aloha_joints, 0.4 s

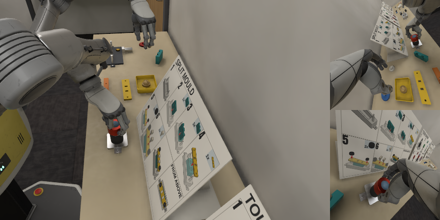R joints 134 15 -95 97 -76 87 -46, 415 138 76, 0 0 -100, 84 -54 0, 45, tips 13 18 134, 26 79 135, 7 79 136, -11 46 60. L joints 57 115 -31 107 138 -76 -28, 458 470 224, 0 0 -100, -64 77 0, 58, tips 13 -14 134, 25 -88 135, 7 -88 135, -11 -44 71. Torso joints 478. Camera 602 -385 625, -4 75 -66, 100 8 4
[0.995, 2.007, -0.534, 1.872, 2.408, -1.326, -0.497, 0.56, 0.013, -0.014, 0.134, 0.025, -0.088, 0.135, 0.007, -0.088, 0.135, -0.011, -0.044, 0.071, 2.346, 0.266, -1.664, 1.690, -1.335, 1.516, -0.809, 0.43, 0.013, 0.018, 0.134, 0.026, 0.079, 0.135, 0.007, 0.079, 0.136, -0.011, 0.046, 0.060, 0.478]

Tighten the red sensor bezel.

[0.995, 2.008, -0.535, 1.871, 2.409, -1.324, -0.498, 0.56, 0.013, -0.014, 0.134, 0.025, -0.087, 0.135, 0.007, -0.088, 0.135, -0.011, -0.044, 0.071, 2.335, 0.180, -1.721, 1.512, -1.123, 1.670, -0.545, 0.29, 0.015, 0.040, 0.130, 0.024, 0.067, 0.133, 0.007, 0.068, 0.132, -0.011, 0.045, 0.061, 0.478]
